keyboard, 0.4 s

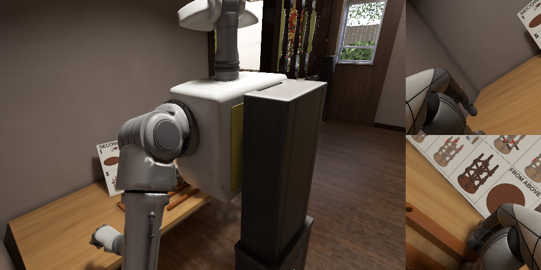R -171 794 1178, 0 100 0, -72 0 69, 16, tips 16 34 134, 25 66 135, 6 66 135, -11 65 132. L -409 709 658, -51 82 28, 72 58 -39, 13, tips 15 -30 134, 17 -72 135, 7 -47 80, -11 -43 71. Base. Camera 1411, -2 39 92, 100 4 0

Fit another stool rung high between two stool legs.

R> d1 r4 x15 thumb 1 6 -4 index -1 -5 -2 middle 0 -2 -1 ring 0 -2 -1
